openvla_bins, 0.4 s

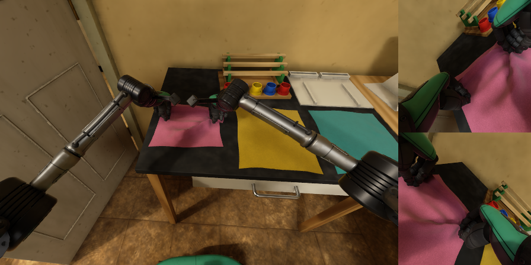R 56 -49 650, -1 63 78, -13 -77 63, 0, tips 17 39 122, 21 54 125, 2 50 126, -13 47 122, -28 49 109. L -124 -59 657, 0 64 76, -27 74 -62, 2, tips 15 -41 125, 21 -50 126, 4 -66 125, -13 -52 121, -28 -53 109. Base. Head -3 42. Camera 1280, 1 -65 -76

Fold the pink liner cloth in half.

128 128 128 128 128 128 0 128 129 128 128 128 128 128 128 128 128 128 128 128 128 128 128 117 123 128 128 128 24 126 148 133 129 112 131 128 130 129 128 122 128 128 122 128 128 128 128 128 128
